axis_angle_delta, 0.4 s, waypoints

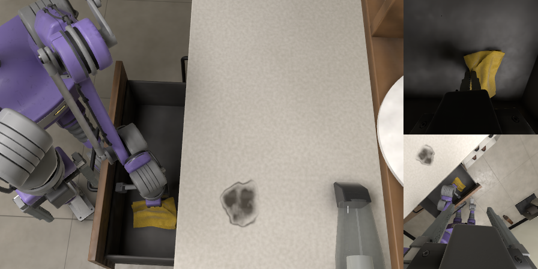R 426 -38 1196, 0 0 -100, 0 -100 0, 80. L 399 111 654, 0 0 -100, 80 -60 0, 3. Camera 698 6 1899, -27 26 -93, 67 74 1

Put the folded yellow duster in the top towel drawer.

right position: 0.0 0.0 0.0
left position: 0.7 -1.1 9.1; rotation: -0.53 -0.54 -0.65 8.9; gripper: 0.5
